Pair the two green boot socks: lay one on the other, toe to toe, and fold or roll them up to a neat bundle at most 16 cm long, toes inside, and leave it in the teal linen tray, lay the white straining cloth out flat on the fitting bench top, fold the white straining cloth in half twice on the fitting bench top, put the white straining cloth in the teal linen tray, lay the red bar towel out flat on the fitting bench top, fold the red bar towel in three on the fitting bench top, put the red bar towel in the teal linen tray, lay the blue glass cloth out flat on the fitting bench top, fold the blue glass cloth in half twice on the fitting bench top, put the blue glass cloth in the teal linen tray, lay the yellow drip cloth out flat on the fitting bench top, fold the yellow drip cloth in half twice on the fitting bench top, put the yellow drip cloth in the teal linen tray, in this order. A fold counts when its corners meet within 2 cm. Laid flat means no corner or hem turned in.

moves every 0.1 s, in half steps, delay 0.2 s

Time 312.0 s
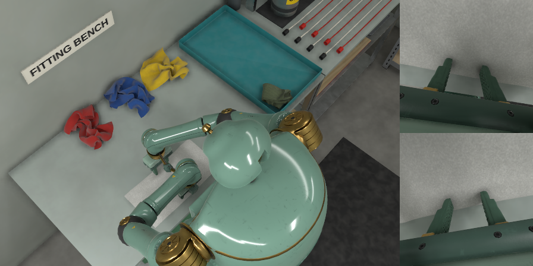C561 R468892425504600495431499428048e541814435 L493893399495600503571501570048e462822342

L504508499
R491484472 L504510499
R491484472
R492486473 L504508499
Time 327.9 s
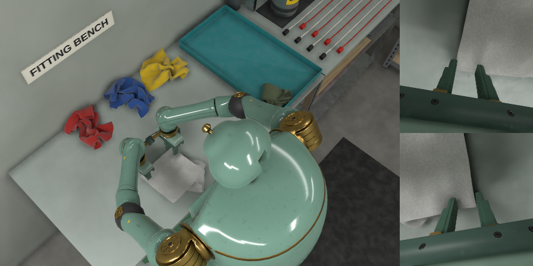C561 R478889443504599489427510567032e551810449 L452890417510600498571491430032e460814351

hold
R509488498502500503504 L502486496501500502504
R510474500505502506500 L502470493504500505500
R511462504509502508500 L502458493504500509500
R513454508510500510500 L504454492506500511500
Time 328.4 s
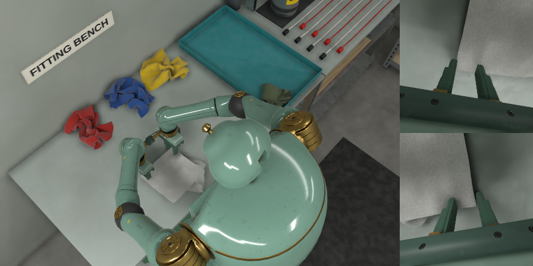C561 R478888443503599489427510567036e552810450 L452889417509600498571492430036e460814350

R520450510506500511500 L508458487504500509500
R525450514498502511500 L514470482502500506500
R529450516491500512500 L519478478500500503505
R534452519487500512504 L522480473497500502504
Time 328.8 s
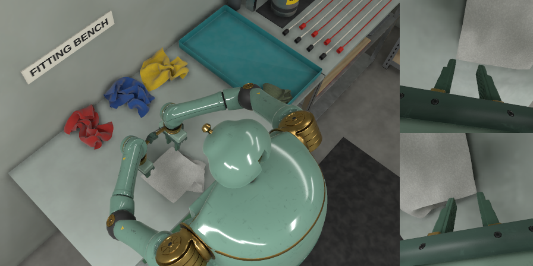C561 R480878444496600495427500568036e561806457 L451879415502600503572500430036e454814344

R540458523486500511500 L526486468
R543458528486500511497 L532490466
R546456531486500511500 L535490464496500501500
R548456534487500512500 L538490461
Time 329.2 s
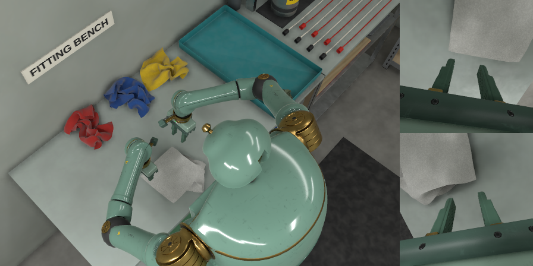C561 R487867448487598488427498568040e573802463 L455875410500600503572502430040e451814339

R554460539485500514500 L543490458497500502500
R557466542486500511500 L546492455497500502503
R554476545486500511500 L549498455
R547484542487500510500 L546502461
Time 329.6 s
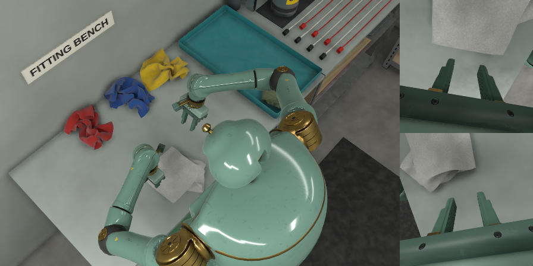C561 R496856455478595479427498568037e589798467 L462872401499600502572502430040e449815333

R538492534490500507500 L540502470496500501500
R528496524494500505500 L530502477
R518500514 L520502487
L509502496499500498504
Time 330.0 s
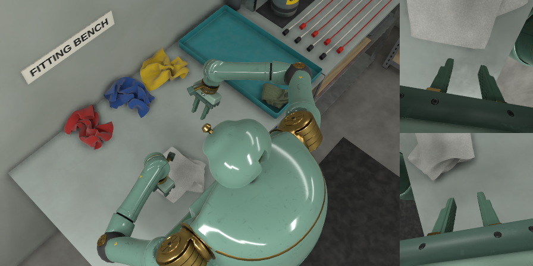C561 R505851464472592472427499568037e600794468 L471872393498600501572502430043e449816329

R504506502498500501500
L506500501
L507500500497500500497
R504504499
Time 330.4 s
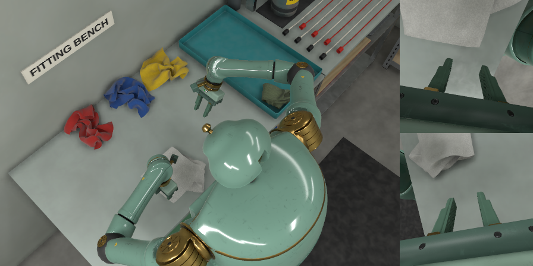C561 R507851466471591471427499568037e601794468 L473872391498600501572502430047e449817328

L506502501
hold
hold
hold
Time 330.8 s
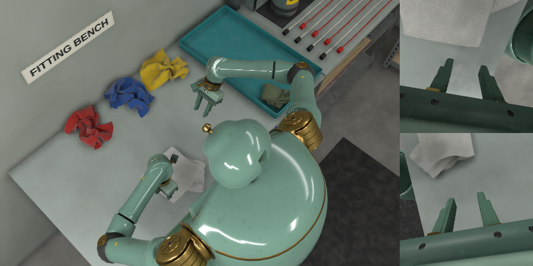C561 R507851465471591471427499568037e601794468 L473872391498600500572501430044e449817328

R506506501
R507508502 L506502501
R508508501
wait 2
L510508503
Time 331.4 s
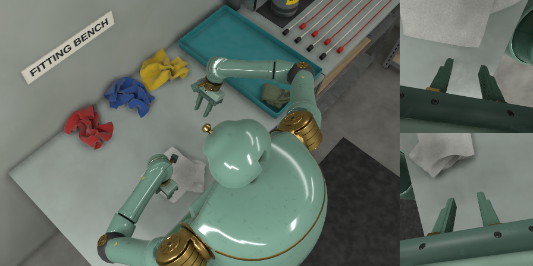C561 R508851466471591471427499568037e602794468 L473872391498600500572501430044e449817328

L513518508
L516532508500498500500
L517542510500496500500
L517550512
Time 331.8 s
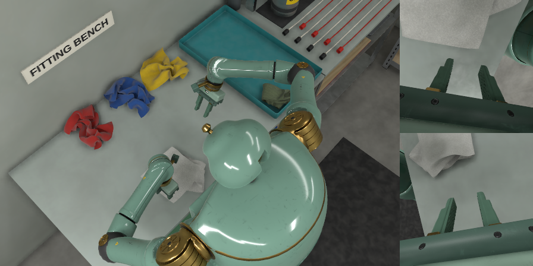C561 R508851466471591471427499568037e602794468 L474873392498600500571501430044e450818329

L515552514500496500500
R504506502 L515550514
L516544511500496500500
L515534506
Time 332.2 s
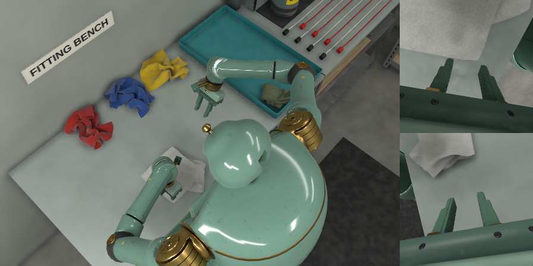C561 R508851466471591471427499568037e602794468 L476883394498600500573501432044e455822330

L511524504
L508512504
hold
hold
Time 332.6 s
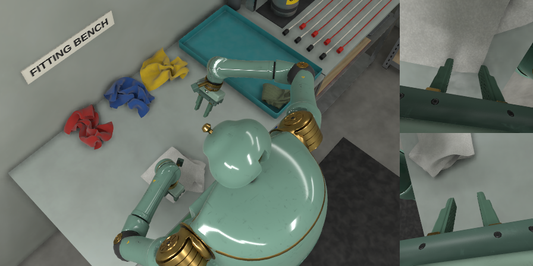C561 R508851466471591471427499568037e602794468 L478891396498600500574501433044e459825331

hold
L504504499
L504506499
L504508499
L503508500
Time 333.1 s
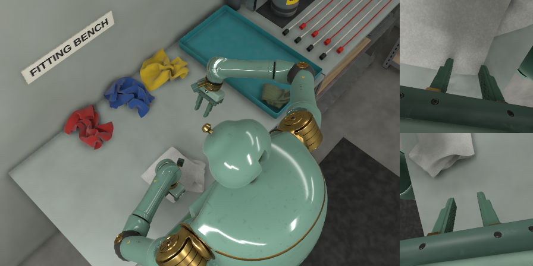C561 R508851466471591471427499568037e602794468 L478891396498600500574501433044e460825332

L503508500
L504506499
L504506499
L504508499
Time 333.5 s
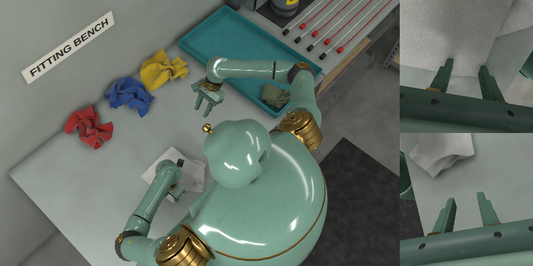C561 R508851466471591471427499568037e602794468 L478893396498600500574501433044e460825332

L504508499498500501494
L504508499
L504508499
hold
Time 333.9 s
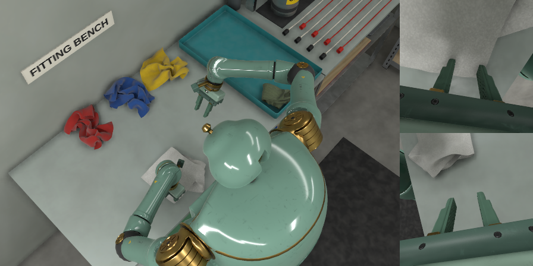C561 R508851466471591471427499568037e602794468 L478893396497600500574502433038e460826332

L504508499499500498494
hold
hold
hold
L505506496497500500494
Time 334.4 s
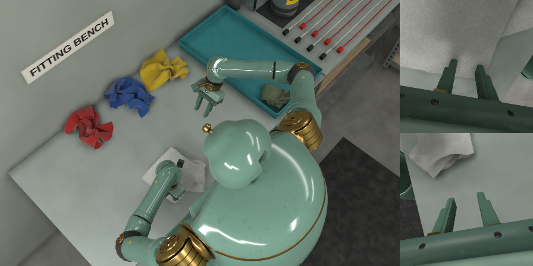C561 R508851466471591471427499568037e602794468 L478893397497600500575502433032e460826331

hold
hold
hold
L503508498499500498495
hold
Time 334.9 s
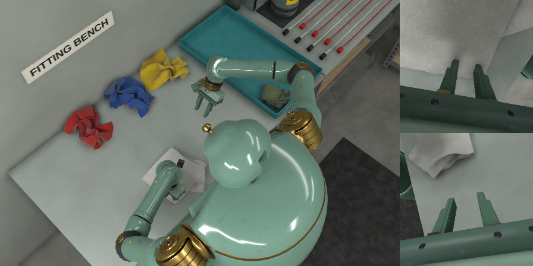C561 R508851466471591471427499568037e602794468 L478893397497600500575502433026e460826332

hold
hold
L505508496497500500494
hold
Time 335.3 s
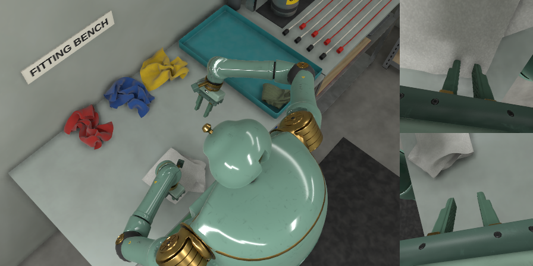C561 R508851466471591471427499568037e602794468 L478893397498600501575502433021e460826331

hold
hold
L503506498497500500495
hold
hold
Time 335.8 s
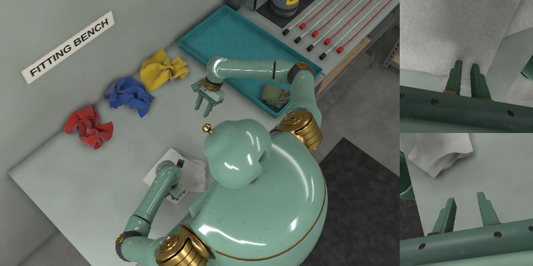C561 R508851466471591471427499568037e602794468 L478893396497600500575502433011e460826331

L505508496
L505508496500500500497
hold
L503508498497500500500
hold
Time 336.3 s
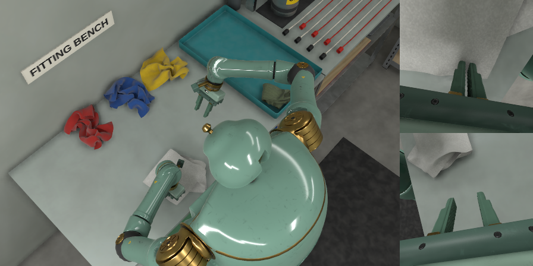C561 R508851466471591471427499568037e602794468 L478893396497600501575502434006e460826331

L503508498497500500495
hold
L505506496
hold
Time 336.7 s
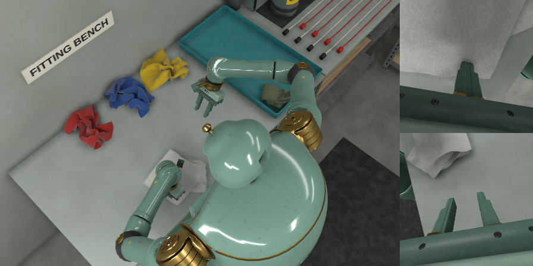C561 R508851466471591471427499568037e602794468 L478893396497600500575502434000e460826331

hold
L504508499
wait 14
L505500496499500498514
L505494496499500498518
L504488499
L506486501500500500524
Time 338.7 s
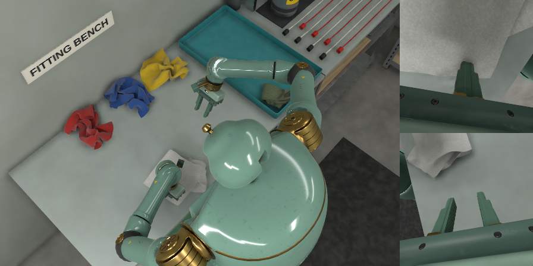C561 R508851466471591471427499568037e602794468 L478893396498600500575502434006e460826331

L515492496
L523498490497500500510
L520504490
L514508495
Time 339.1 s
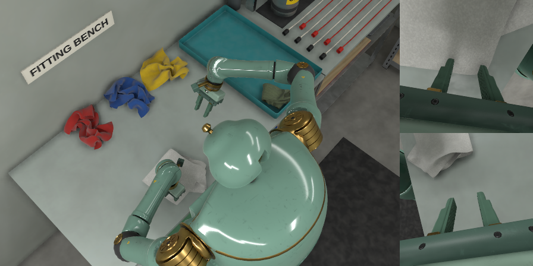C561 R508851466471591471427499568037e602794468 L479890396498600500575502434042e459825331

L509512496
L506512498
L504510499
hold
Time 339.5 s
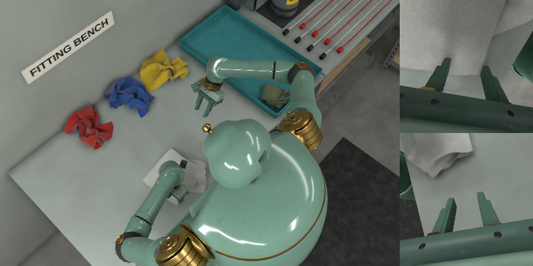C561 R508851466471591471427499568037e602794468 L481891394498600499575501434052e460826331

hold
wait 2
L504506499
L504510499
L504510499
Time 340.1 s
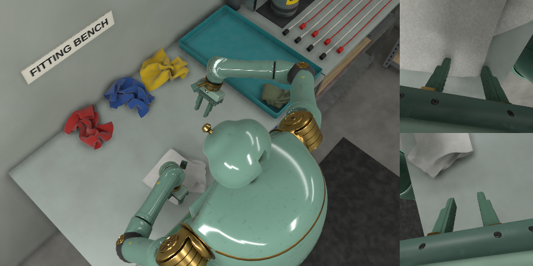C561 R508851466471591471427499568037e602794468 L481892394498600499575501434052e461826331

L504510499
L504510499
L504510499
hold
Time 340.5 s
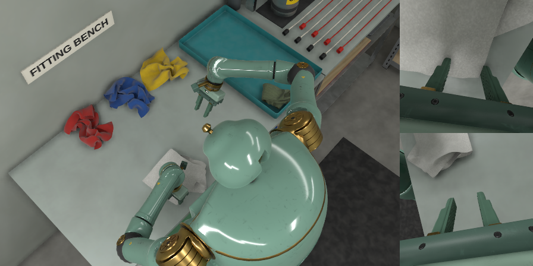C561 R508851466471591471427499568037e602794468 L481893394498600500575501434052e461826331

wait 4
L504502499500500500500
L504498499501500502500
L503496500
L501498502501500502500
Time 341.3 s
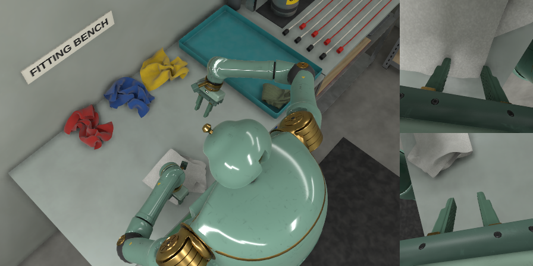C561 R508851466471591471427499568037e602794468 L481893394497600501575503434052e461827330

L498502504
L499506506
hold
hold
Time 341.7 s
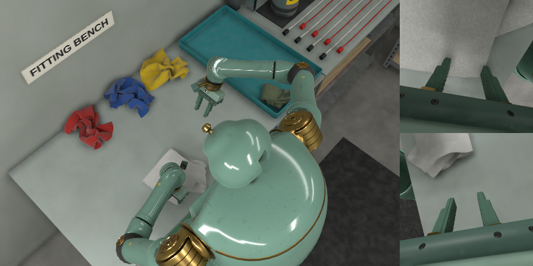C561 R508851466471591471427499568037e602794468 L481893395496600502575504434052e461826330

hold
L503504500
L503508500
L504510499
L504510499
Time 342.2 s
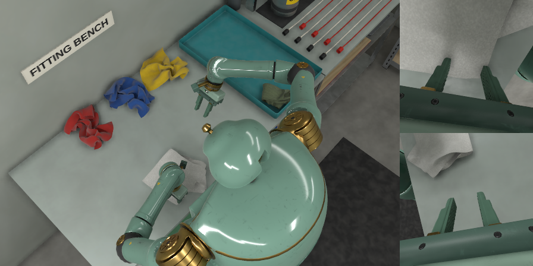C561 R508851466471591471427499568037e602794468 L480893396496600502575504434052e461826330

hold
hold
hold
hold
hold
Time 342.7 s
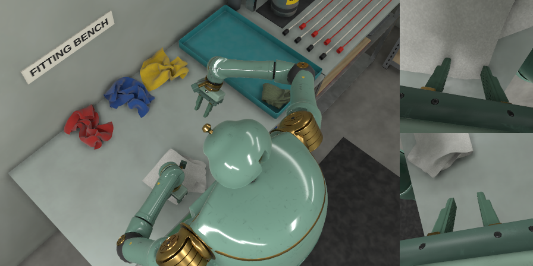C561 R508851466471591471427499568037e602794468 L480893396496600502575504434052e461826331

L504508499
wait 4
L504510499498500501494
hold
hold
L503508498
L503508498500500500495
hold
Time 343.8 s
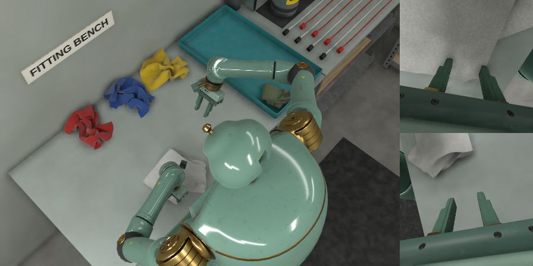C561 R508851466471591471427499568037e602794468 L480893396496600502575504434046e461826331

hold
L504510499
L504510499497500500496
hold
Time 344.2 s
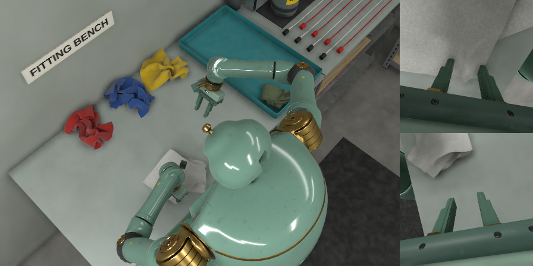C561 R508851466471591471427499568037e602794468 L480893396496600502575505434041e461826331

hold
hold
L505508496500500500495
hold
L505510496
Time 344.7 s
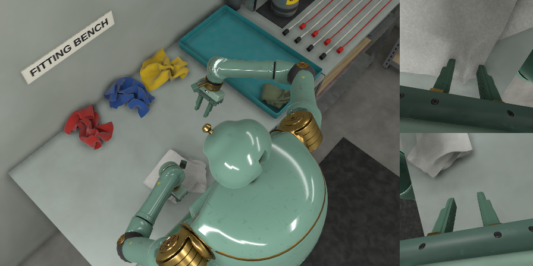C561 R508851466471591471427499568037e602794468 L480893396496600502575504434038e461826331

hold
L505510496497500500495
hold
hold
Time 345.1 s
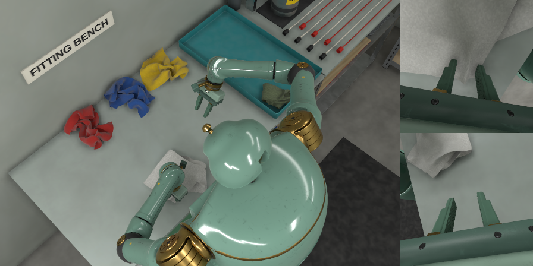C561 R508851466471591471427499568037e602794468 L480893396496600503575505434028e461826330

hold
L505510496497500500495
hold
hold
hold
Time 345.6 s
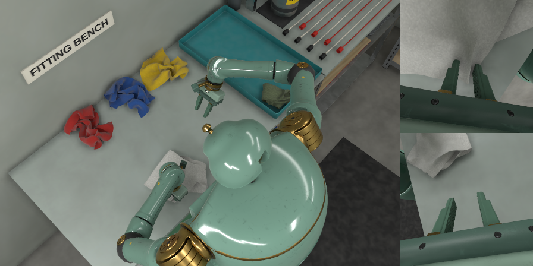C561 R508851466471591471427499568037e602794468 L480893396496600502575505434024e461826331

L505508496499502498494
hold
L505510496497500500500
hold
L505510496497500500495
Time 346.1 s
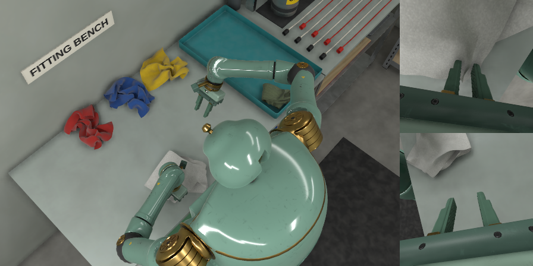C561 R508851466471591471427499568037e602794468 L480893396496600502574505433018e461826330

hold
hold
hold
L502510496497500500495
hold
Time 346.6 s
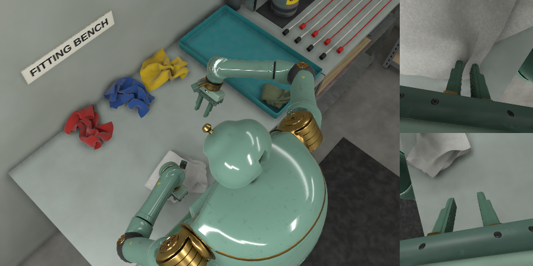C561 R508851466471591471427499568037e602794468 L480893396496600502575504433014e461826331

hold
hold
L503508498500500500497
L503510498
L503510498498500501504
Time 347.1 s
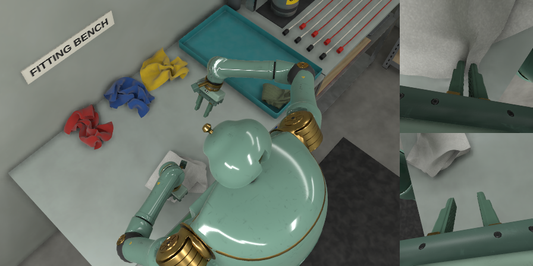C561 R508851466471591471427499568037e602794468 L480893396496600502575504433009e461826331

hold
L503510498497500500495
hold
hold
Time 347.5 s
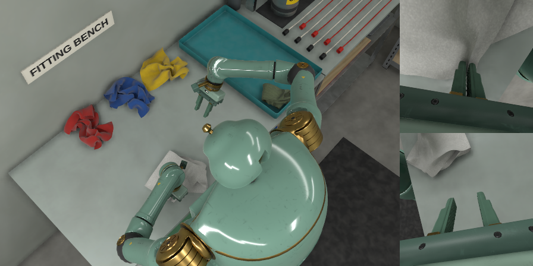C561 R508851466471591471427499568037e602794468 L480893396496600502575505434004e461826331

hold
hold
L503508498
hold
hold
L503510498
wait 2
R503504500498500501500 L499498498
R503500500497500502500 L496486498
R504498499495500504500 L493468500499502498500
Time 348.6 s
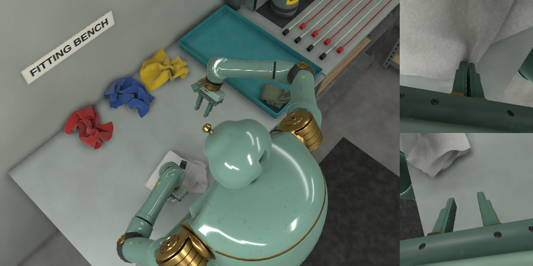C561 R508851466471591471427499568037e602794468 L480893396496600502575504434002e461826331

R506498501494500505500 L491454502
R503498500492500506500 L490444503496502498500
R501498502492500506500 L488438504
R503498500492500506500 L486436505496502498500
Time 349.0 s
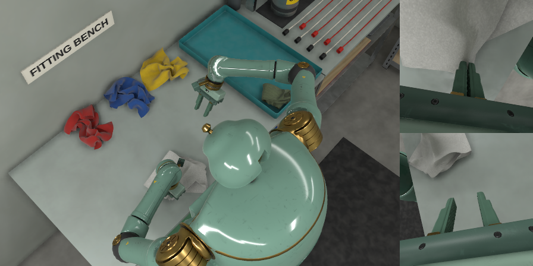C561 R508850466469590468427499568037e602793468 L478887396497600502574504433002e458824330

R503500500493500508500 L485436506
R503500500492500509500 L484436509
R502500503489500508500 L482436513
R502500503489500508500 L480436513497502500500
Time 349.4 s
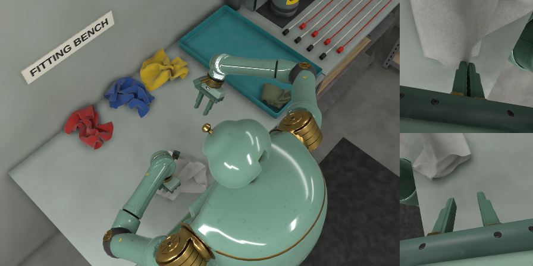C561 R507848466465587464427499568037e603794467 L474873397498600501573502432002e451817333

R501502502492500509500 L478438511
R501502502492500509500 L477438512
R501500504492500509500 L478438514499502498500
R501502502490500507500 L479438516
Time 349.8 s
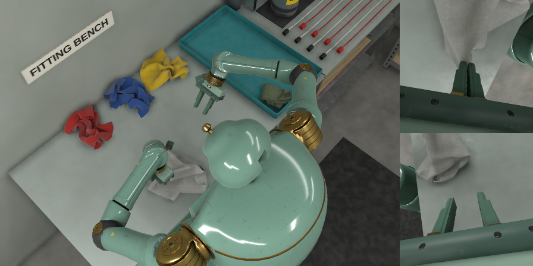C561 R506847466460582458427499568037e604795467 L469859399498600500573502431002e445808336

R502502503490500507500 L480438517e470466477
R502502503492500509500 L480438517498502501500
R502502503492500509500 L480436517
R501502502490500507500 L482436516502502499500
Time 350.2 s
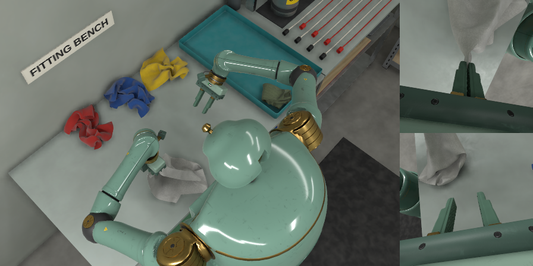C561 R506846467456577454427499568037e604796466 L463845402498600500572501431002e440798339

R501502502490500507500 L484434515
R501502502492500509500 L485434514504500495500
R504502502492500509500 L486436515505500494500e477482462
R502502503490502507500 L488434514505500494500
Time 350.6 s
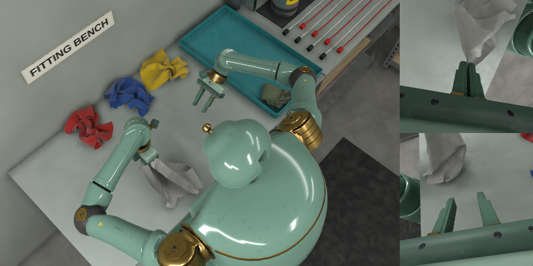C561 R505846467452571449427499568037e604798466 L458831405498600501571502430002e437788342

R501502502490500507500 L488434514505500494500
R501502502492500509500 L489432516508500494500
R502500503493500508500 L489434516508500494500
R502500503492500506500 L491434514507500492500
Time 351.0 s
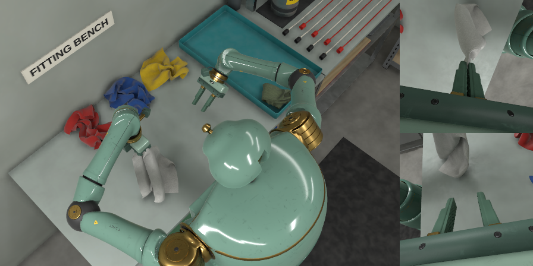C561 R505845468448565445427499569037e603799465 L454817407503600505571501430002e434779342

R502500503490500507500 L492432516507500492500e486484471
R501502502492500509500 L492432516506500495500
R501502502492500509500 L494432515506500495500
R502504503492500506500 L494432512507500492500
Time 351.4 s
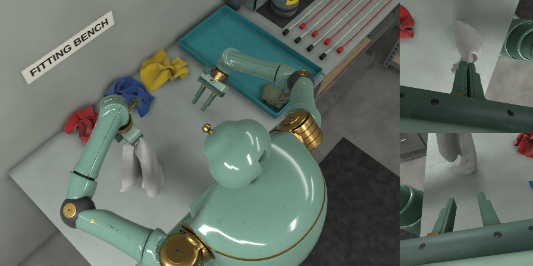C561 R504844468444559442427499569037e602801464 L450802410508599510571502430002e433771342

R504504502492500506500 L494434509507500492500
R503502500493500508500 L494438509506500495500
R501502502493500508500 L496444511505500496500
R502502503494500505500 L497456510505500496500e490500477
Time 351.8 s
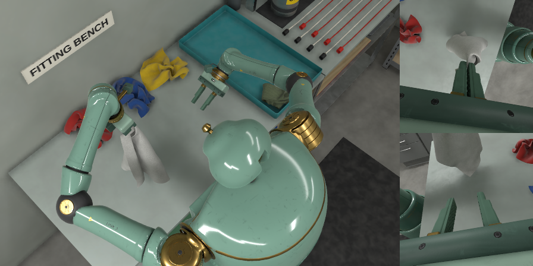C561 R504844469441553438427499569037e601802464 L448788412513598515571502430002e433762342

L498470507
R504504502498500501500 L501486504502500499500
R504504499498500501500 L504494502
hold
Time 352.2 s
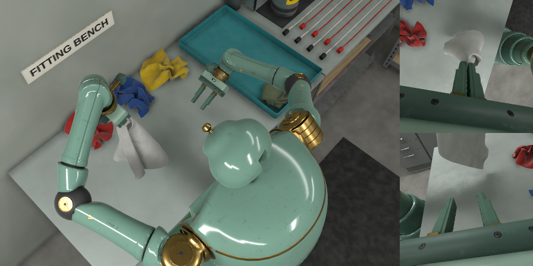C561 R504843469439548437427499569037e600803463 L446778413515597518571502430002e434757343

hold
L505500504
R504506502
L506500505
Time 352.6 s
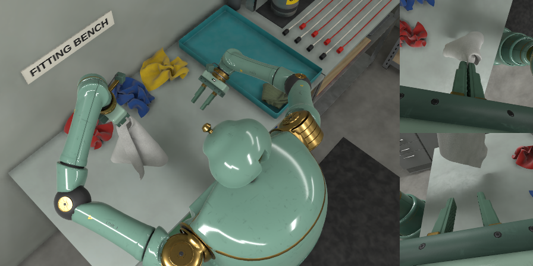C561 R504843469439548436427499569037e600803463 L446778413515597519571502430002e434756343

L505500506
hold
hold
hold
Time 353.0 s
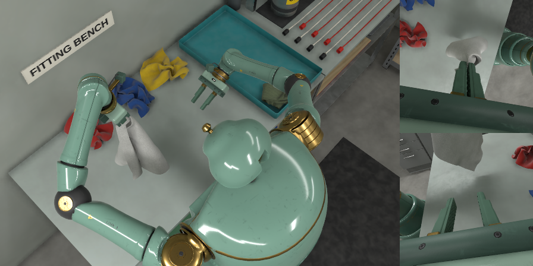C561 R504843469439548436427499569037e600803463 L446778414515597519571502430002e434756343

hold
hold
hold
hold
